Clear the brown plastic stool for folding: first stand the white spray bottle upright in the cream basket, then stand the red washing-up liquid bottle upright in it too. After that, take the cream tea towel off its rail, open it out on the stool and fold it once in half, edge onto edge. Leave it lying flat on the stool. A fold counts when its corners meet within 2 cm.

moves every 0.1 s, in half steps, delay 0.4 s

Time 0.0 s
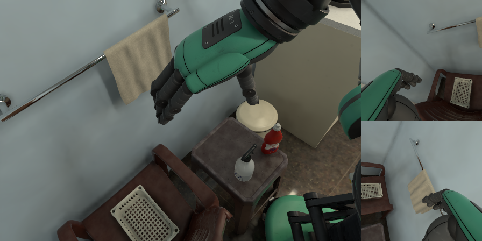C554 R529565389500600500400500504096t515488623i521606624m504606625r487607622l472604602e610578396 L499564303500600499600500497096t515512623i521394624m504394625r487393622l472396602e564570251

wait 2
Ri501500500r500489501l500498501
Ri502500500m501500500r500458494l502476507
Rm502500500r502437467l506446496
Rm502500500r503449447l507439468
Ri501500500r502476456l505461455
Rr501496479l501489465
Rl500501483
Ri500498501r500501495
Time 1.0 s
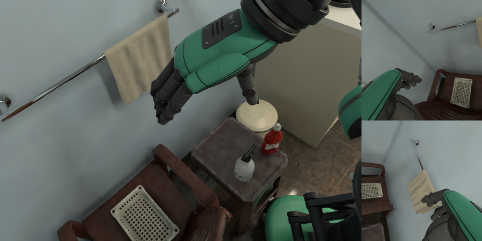C554 R529565389500600500400500504096t515488623i523605624m505606625r488563614l474578609e610578396 L499564303500600499600500497096t515512623i521394624m504394625r487393622l472396602e564570251

R502508501499502502500t500506501i500491501m500494500l501500497
R502522504497504500500t500511501i500486501m500488500
R501548511492508501500t500511501i500488500m500488500
R503574518489512501500t500512500i500490499m500488500
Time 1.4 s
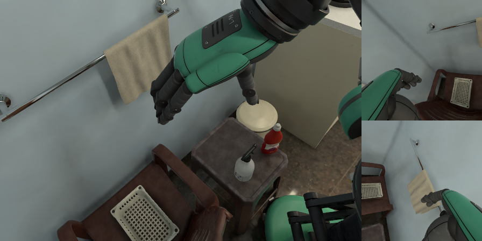C554 R529565389500600500400500504096t515488623i524605624m506606625r490539570l478539563e610578396 L499564303500600499600500497096t515512623i521394624m504394625r487393622l472396602e564570251

R504602524483518502500t500513500i500489500m500488500
R506620528480520502500t500513500i500488500m500488500 L502498501
R504622527480520502500t500512500i500494500m500488500
R503612522483518502500t500504500i500495500m500495500
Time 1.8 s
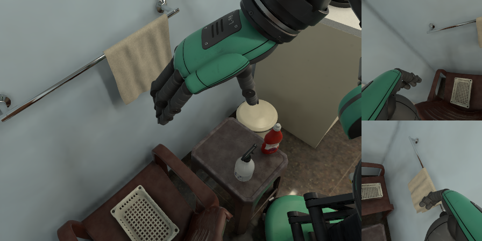C554 R529570390499600498400499507081t515498624i524592626m506596625r490540566l479539560e611582399 L499564303500600499600500497096t515512623i521394624m504394625r487393622l472396602e564570251

R502602517486516502500t500503500i500498500m500496500
R502604517484518500500e418678504
R501616521482520501500t500499500m500499500e451664481
R508628529480522499500t500503500i500498500m500498500e502646471
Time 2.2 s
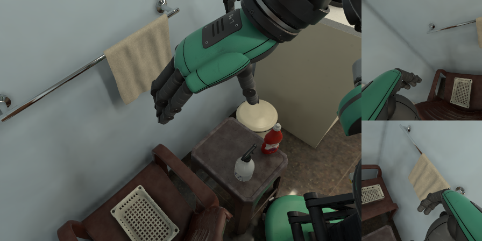C554 R530593395495599485402498520053t515512624i524579625m506581625r490540566l479539560e613606413 L499564303500600499600500497096t515512623i521394624m504394625r487393622l472396602e564570251

R510632529482522501500t501511499i500494500m500495499r500500498l500500498e543628465
R513634523480522502500t500501500i500501500m501500500r500499500l500500499e576612459
R514632511482522503500t500499500i500502500m500501500r500500501e600594452 L501498498
R518630499482522506500r500500501l500500501e601592435 L500500497
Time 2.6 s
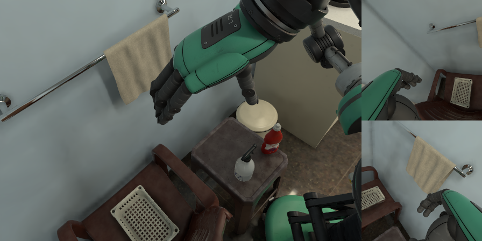C554 R530615397490596473406499533048t515515624i524577625m506578625r490540566l479539560e599642415 L499564303501600499600499497096t515512623i521394624m504394625r487393622l472396602e564570251

R522630489483522509500t500498500m500501500e588600412
R522630482481522511500e577600387
R522628476481522511500e575586371
R523626475481522511500e575566358
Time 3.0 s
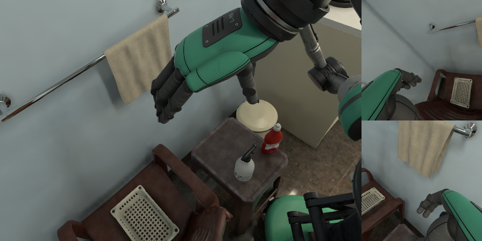C554 R532646401481590461413502549044t515518624i524577625m506577625r490540566l479539559e617672402 L499564303500600499600499497096t515512623i521394624m504394625r487393622l472396602e564570250

R524628473483522512500e579542356
R522622469484520510500e592506381
R522610466485516509500e600472416
R522592459489512507500e593454444
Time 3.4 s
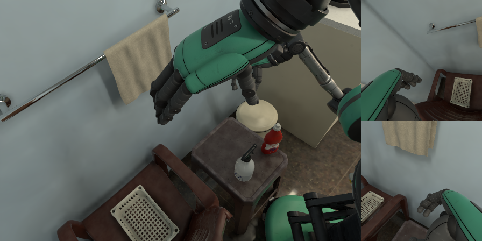C554 R536673397467582454422503562046t515516624i524577625m506577625r490540566l478539560e633690375 L499564303500600499600499497096t515512623i521394624m504394625r487393622l472396602e564570251

R525578453493508505500e578450460
R522562446496504502500e565452473
R520552442499502502500e555450485
R518544445e546452493
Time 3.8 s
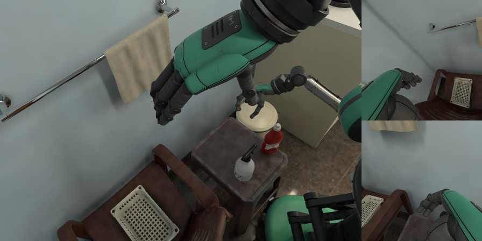C554 R540697390455574450430505571046t515516624i524577625m506577625r490540566l478539560e651687356 L499564303500600499600500497096t515512623i521394624m504394625r487393622l472396602e564570250

R517538452e534460496
R513526464e524472499
R510520475e514482501
R504510485e508490503
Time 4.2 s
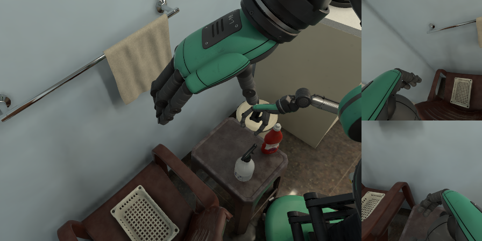C554 R543709380452572450432505573046t515516624i524577625m506577625r490540566l478539560e661679352 L499564303500600499600500497096t515512623i521394624m504394625r487393622l472396602e564570251

hold
hold
R497508495e499502504
R492516488e495504506
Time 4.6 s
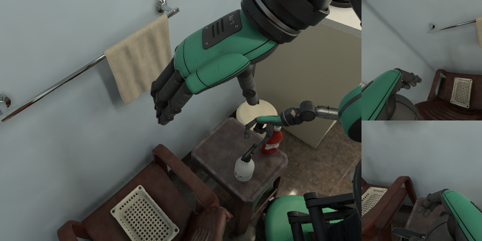C554 R546715372452572450432505573046t515516624i524577625m506577625r490540566l478539560e667672351 L499564303500600499600500497096t515512623i521394624m504394625r487393622l472396602e564570251

R487526482e493508509
R483530476e487512510
R482534475e486514512
R480528477e486514512
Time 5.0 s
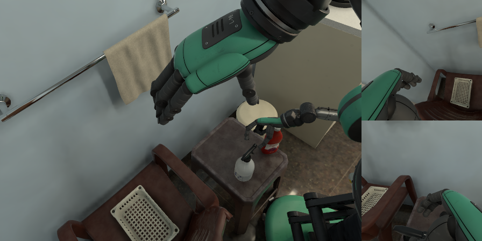C554 R546716371452572450432505573046t515516624i524577625m506577625r490540566l478539560e667672351 L499564303500600499600500497096t515512623i521394624m504394625r487393622l472396602e564570251

R485522483e488510511
R490516487e493508509
R496516492t500503500i500497500m500497500
Rt500505500i500495500m500495500
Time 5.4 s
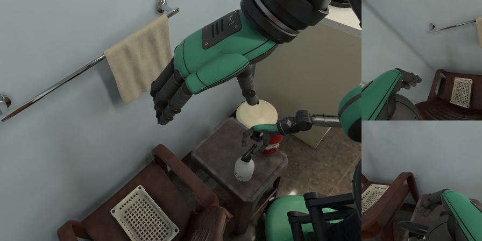C554 R542722367452572450432505573046t515516624i524577625m506577625r490540566l478539560e665675354 L499564303500600499600500497096t515512623i521394624m504394625r487393622l472396602e564570251

R501514496496502499500t500505500i500495500m500495500 L499500502
Rt500504500i500495500m500495500
Rt500504500i500495500m500495500
Ri500495500m500495500
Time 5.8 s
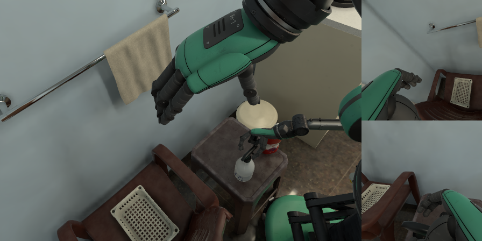C554 R540724365452573451432504573043t515518624i524576625m506576625r490540563l478539560e663676356 L500564303500600499600500497096t515512623i521394624m504394625r487393622l472396602e564570251

Rt500504500i500495500m500495500
Rt500504500i500495500m500495500
Rt500504500i500495500m500495500
Rt500504500i500495500m500495500
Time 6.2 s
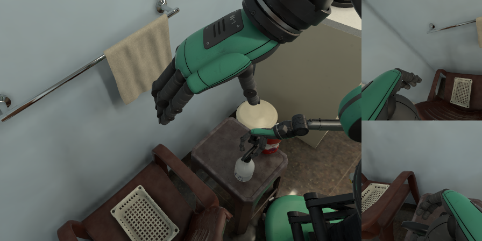C554 R540724365452573451432504573033t515522624i524570625m506570625r490540563l478539560e663676355 L500564303500600499600500497096t515512623i521394624m504394625r487393622l472396602e564570251

Rt500504500i500495500m500495500
Rt500505500i500495500m500495500
R501512496t499499500i500495500m500495500
Ri500494500m500495500
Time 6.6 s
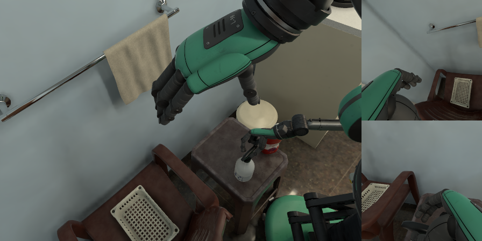C554 R540724365452573451432504573022t515527624i524564625m506564625r490540563l478539560e663676355 L500564303500600499600500497096t515512623i521394624m504394625r487393622l472396602e564570251

Ri500494500m500495500
Ri500494500m500500499
R501512496t501516496i499494497m499493496r500500502l501500499
Rt503530489i497488493m499487492r500501500l501500497
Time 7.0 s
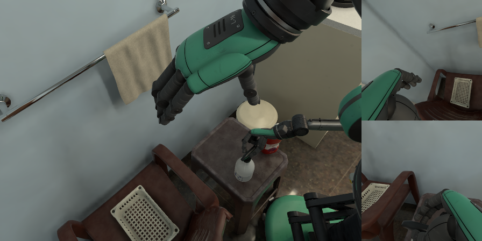C554 R540724365452573451432504573014t515529625i524557626m506557626r490540563l478539560e663676355 L500564303500600499600500497096t515512623i521394624m504394625r487393622l472396602e564570251

Rt505539482i495484490m498482490r500501498
R498506499i496485492r500501498l501500497e500496513
R498496503i495487494m497482490r500501498l501500498e501492521
R495484506t504537482i495488494r500501497l500500498e500490528
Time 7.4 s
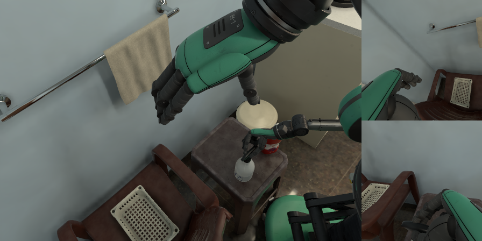C554 R540724365452573451432504573009t515530624i524552625m506555625r490540563l479539559e663676355 L500564303500600499600500497096t515512623i521394624m504394625r487393622l472396602e564570251

R493472509i498485493l500500498
R491468508m498480489r499501497l500500498
R493474505i495491496m498479488l500501498 L501498498
R498486503
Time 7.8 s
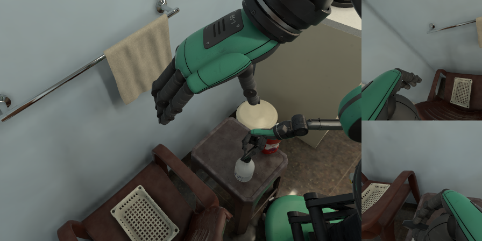C554 R540724365452572450432505573007t514532624i521551624m507555625r490542560l479539556e663675358 L499564303500600499600500497096t515512623i521394624m504394625r487393622l472396602e564570251

Rt506535483i497488494m499478487l500501498
hold
hold
Ri495492496m498478486r500500499l500501499
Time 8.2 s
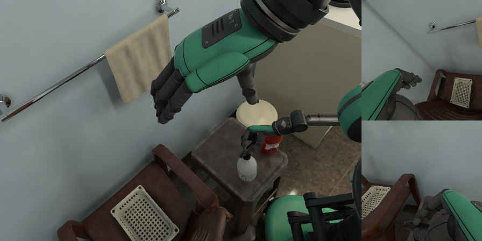C554 R538719366452572450432505573005t514533623i523549624m505556626r490543557l479540553e662675361 L499564303500600499600500497096t515512623i521394624m504394625r487393622l472396602e564571251

hold
hold
hold
Ri497490494
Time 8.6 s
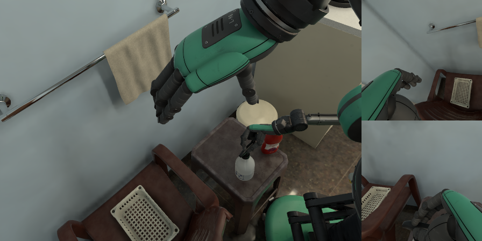C554 R538719366451572450432505573004t514533623i526547623m506556626r490543556l478541552e662675361 L499564303500600499600500497096t515512623i521394624m504394625r487393622l472396602e564571251

hold
hold
hold
hold
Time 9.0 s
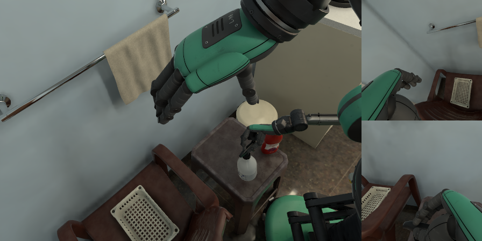C554 R538719366451572450432505573004t514533623i523549624m506556626r490543556l478542551e662675361 L499564303500600499600500497096t515512623i521394624m504394625r487393622l472396602e564571251

R499500502i496491496m498477485
R496506505
R493512509
R491514511i498489495
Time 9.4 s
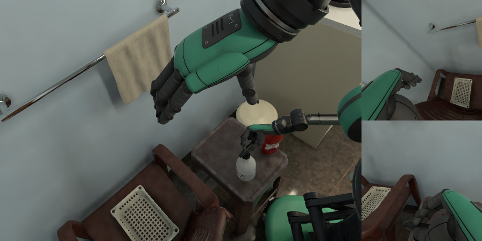C554 R538719366451572450432505573004t514533623i524549623m507556626r490543556l478542551e662675361 L499564303500600499600500497096t515512623i521394624m504394625r487393622l472396602e564571251

R495514506
R500512500
R509508492
R516502487
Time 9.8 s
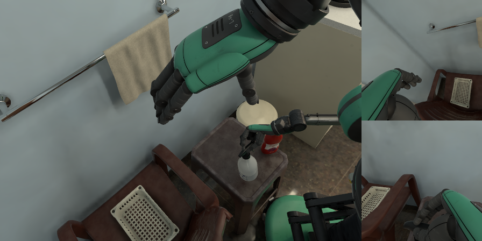C554 R537721368452572450432505573005t514534623i522550624m505556626r490543555l478542551e661676362 L499564303500600499600500497096t515512623i521394624m504394625r487393622l472396602e564571251

R517502485
R510504487t504526490i498493497m499481489
R505504494t502510497i499498499m500493497
Rt501500500i500501500m500501500
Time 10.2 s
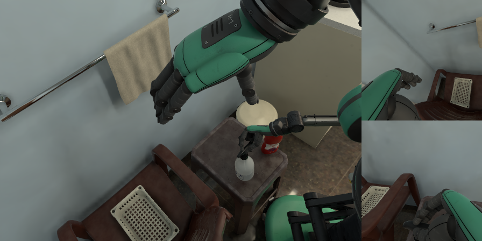C554 R537723368451572450432505573005t514533623i523549624m506556626r490543555l478542551e661677361 L499564303500600499600500497096t515512623i521394624m504394625r487393622l472396602e564571251

Rt500500499i500502500
Rt500499499i500503500m499502500
Rt501499500i500504501m499502500
Rt501496500i501510501m500507500r500499502l500499501
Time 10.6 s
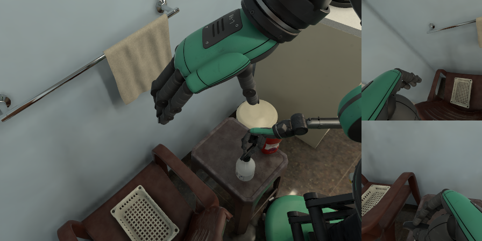C554 R539723365451572450432505573006t514532624i523549624m506556626r490543555l478542551e663675359 L499564303500600499600500497096t515512623i521394624m504394625r487393622l472396602e564571251

Rt502491500i501517501m500511499
Rt502485500i501520501m501514499r500499505l501498505
Rt502486500i500515501l501499504
Rt501493500r500499506l501498504
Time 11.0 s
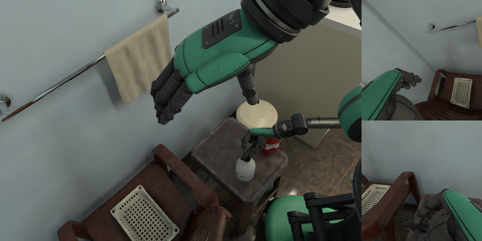C554 R539724365452572450432505573012t514529624i523552624m505559626r490543555l478542551e663675359 L499564303500600499600500497096t515512623i521394624m504394625r487393622l472396602e564571251

Rt500502500r500499505l501500504
Rt499505500r500499505l501500504
Rt499505500r500500502
Rr500500501
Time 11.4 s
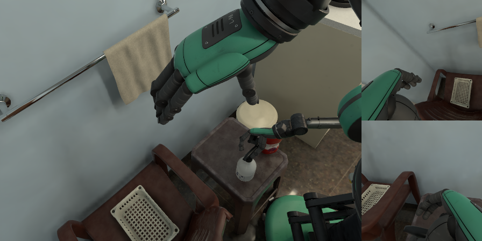C554 R539724365452572450432505573044t516514624i524573625m506574625r490542561l478539555e663675359 L499564303500600499600500497096t515512623i521394624m504394625r487393622l472396602e564571251

Rl500500501
hold
hold
R502502497505498497500e499500502
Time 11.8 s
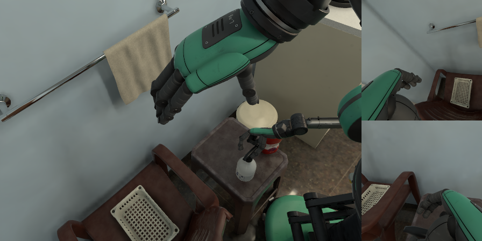C554 R539724365452572450432505573041t515518624i524574625m506574625r490541566l479539559e663675359 L499564303500600499600500497096t515512623i521394624m504394625r487393622l472396602e564571251

R504504495510498490500e496504499
R505506494518498484500e492508497
R505506494526500480500e489512501
R507508495529500477500e485514506
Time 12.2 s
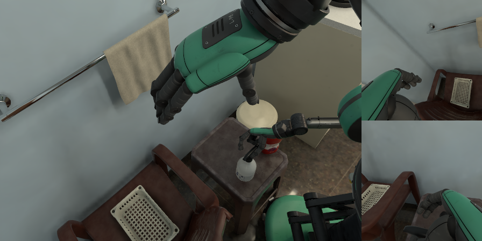C554 R539724365452572450432505573040t515519624i524574625m506574625r490540566l479539559e663675359 L499564303500600499600500497096t515512623i521394624m504394625r487393622l472396602e564571251

R507510495526500477500e482518503
R504510495519500482500
R501508496513498490500
R501506498
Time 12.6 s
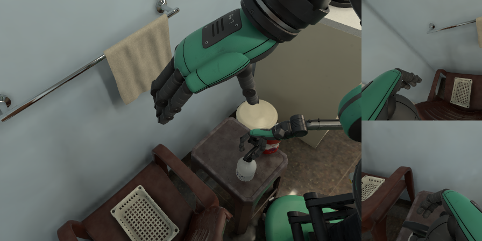C554 R541725364461582459432504573040t515519624i524574625m506574625r490540566l479539560e661677359 L499564303500600499600500497096t515512623i521394624m504394625r487393622l472396602e564570251

R501504498501500498500
Rr500499501
Rt500502500i500498500m500498500
Rt500504500i500495500m500496500r500500501
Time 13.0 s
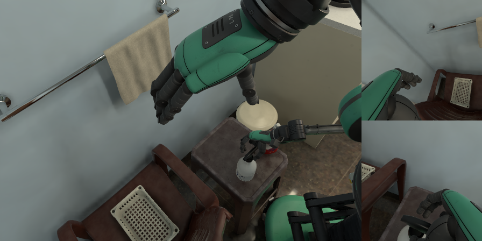C554 R542727364472592472432501573040t515519624i524574625m506574625r490541565l479539560e658680359 L499564303500600499600500497096t515512623i521394624m504394625r487393622l472396602e564570251

Rm500496500
Rt500503500i500495500m500496500
Rt500503500i500495500m500496500
Rm500496500
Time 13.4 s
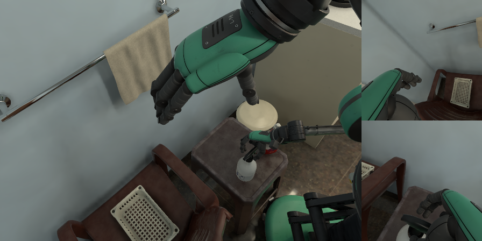C554 R542727364472592473432501573040t515519624i524574625m506574625r490540566l479539560e658680359 L499564303500600499600500497096t515512623i521394624m504394625r487393622l472396602e564570251

Rt500503500i500495500m500496500
Rt500503500i500495500m500496500
Rt500503500i500495500m500496500
Rt500503500i500495500m500496500
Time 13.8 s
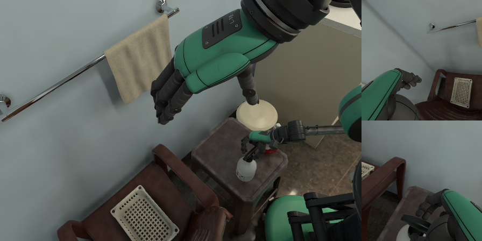C554 R542727364473592473432501573030t515523624i524567625m506569625r490540566l479539560e658680359 L499564303500600499600500497096t515512623i521394624m504394625r487393622l472396602e564570251

Rt500503500i500495500m500496500
Rt500503500i500495500m500496500
Rt500504500i500495500m500496500
Rt500504500i500500499m500496500
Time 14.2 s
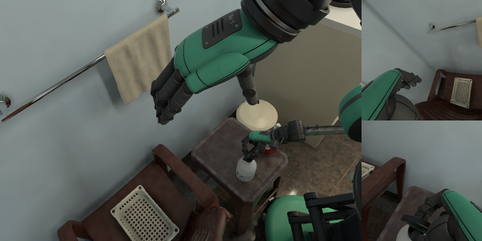C554 R542727364473592473432501573020t515527624i524561625m506563625r490540566l479539560e658680359 L499564303500600499600500497096t515512623i521394624m504394625r487393622l472396602e564570251

Rt500501500i500500499m500495500
Rt500499500m500495500
Rm500498500
Rt501515496i498494498m500495497r500500499l500500499
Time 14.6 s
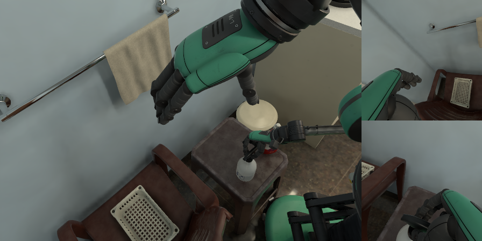C554 R542727364472592473432501573013t515530624i524557626m506559625r490540566l479539560e658680359 L499564303500600499600500497096t515512623i521394624m504394625r487393622l472396602e564570251

Rt503529489i497487495m499488493r500500497l500500497
Rt504538482i496482492m499483489l501500497
Rr500500497
R499498502m499481489r500500497l501501497
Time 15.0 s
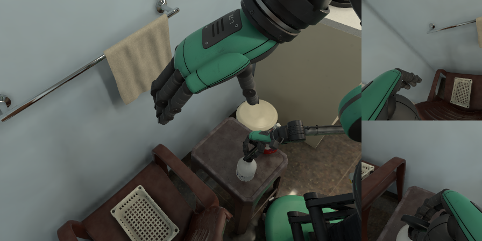C554 R542727364472592473432501573012t515530624i524557625m506555626r490540566l479539560e658680359 L499564303500600499600500497096t515512623i521394624m504394625r487393622l472396602e564570251

R496492505i499482492
R490480510t505533485i500483493m500483490r500500497l500500498
R486470512t504526489i501486494m499485491r500501497l500500498
R487470513t505530487i499485494m497483490l500500498
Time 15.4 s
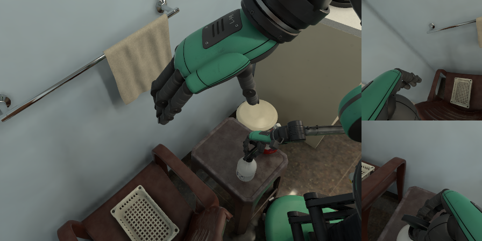C554 R542727364472592473432501573008t514533624i521556625m504555625r490540563l479539557e658680359 L499564303500600499600500497096t515512623i521394624m504394625r487393622l472396602e564570251

R491474511t506533484i496485493m496480488r500501498l500501498
R495484506t507535483i496485493m496479487r500501498l500501498
Rt508535483
Rr499501499l500501499
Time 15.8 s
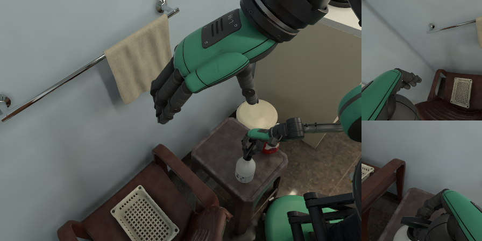C554 R540725366473592473432502573007t513534623i524555625m509556626r490540559l479540554e656681361 L499564303500600499600500497096t515512623i521394624m504394625r487393622l472396602e564570251

Rr499501499l500501499
hold
hold
hold
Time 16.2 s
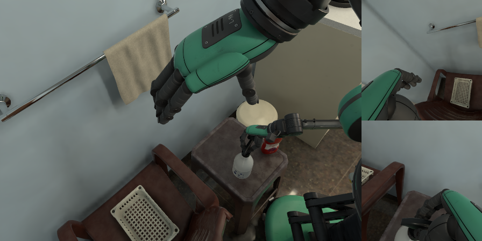C554 R539721367472592472432502573007t513534623i524554625m508556626r490542557l478541552e655682363 L499564303500600499600500497096t515512623i521394624m504394625r487393622l472396602e564570251

hold
Rt510535483m497479487r500501500
hold
R493492502
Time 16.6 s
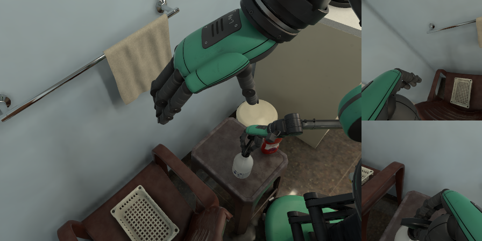C554 R539721367472592472432502573007t513534623i524554625m508556626r490542556l478542551e655682363 L499564303500600499600500497096t515512623i521394624m504394625r487393622l472396602e564570251

R485484506
R473472509
R460462512
R445448515
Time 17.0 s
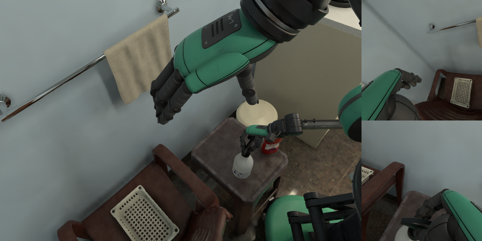C554 R539721367472592472432502573007t514533624i524555625m507556625r490543556l478542551e655682363 L499564303500600499600500497096t515512623i521394624m504394625r487393622l472396602e564570251

R434438519e410530549
R425432514500498500500
R421432506
R417434495500496500500
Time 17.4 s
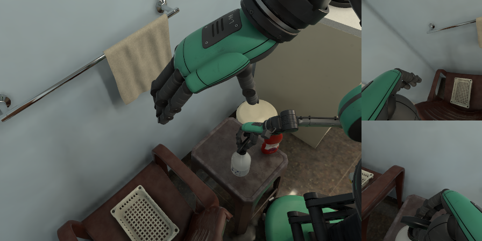C554 R533717369472592472432502573007t515533624i524555625m506555625r490543556l478542551e649685366 L499564303500600499600500497096t515512623i521394624m504394625r487393622l472396602e564570251

R414436485500496500500
R413438474500494500500
R411440465500494500500
R410448456499492502500
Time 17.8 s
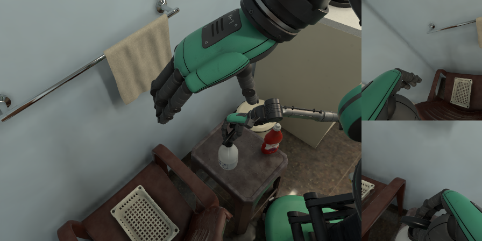C554 R516702372473592472431502573007t515533624i524555625m506555625r490543556l478542551e622692378 L499564303500600499600500497096t515512623i521394624m504394625r487393622l472396602e564570251

R410458449499492502500
R413470439500492503500
R416478433500492503500i496483492m499480488
R416488426499492502500
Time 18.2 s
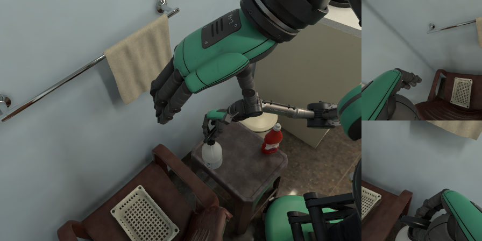C554 R500692368475592471429502570007t515533624i524555625m506555625r490543556l478542551e602692381 L499564303500600499600500497096t515512623i521394624m504394625r487393622l472396602e564570251

R417494421499492502500
R418500420499492502500
R421506422499492502500
R427514424499494504500m500482489
